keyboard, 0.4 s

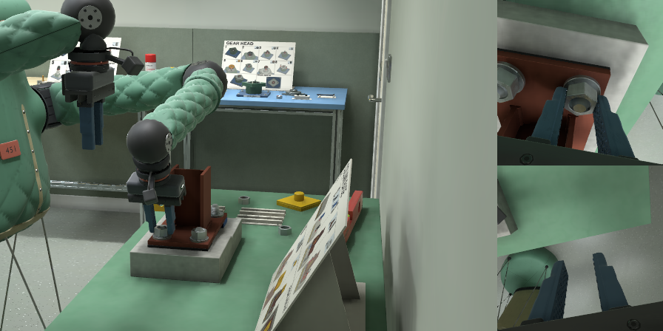R -263 267 1222, 0 100 0, -15 0 -99, 28. L -176 506 1467, 7 95 30, -98 1 22, 30. Camera 602, 0 24 97, 100 -2 0

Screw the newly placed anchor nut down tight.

L> e17 x4
